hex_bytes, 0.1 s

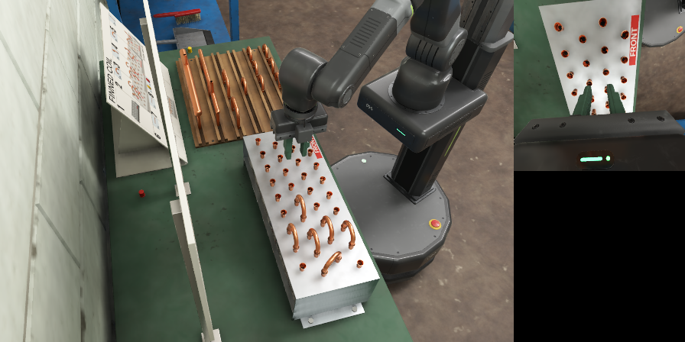R 94 747 654, 1 100 0, 97 -1 25, 26. Base. Camera 926, 1 78 62, 100 -1 0

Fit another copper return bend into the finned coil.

91F83882D800800800C46800800800
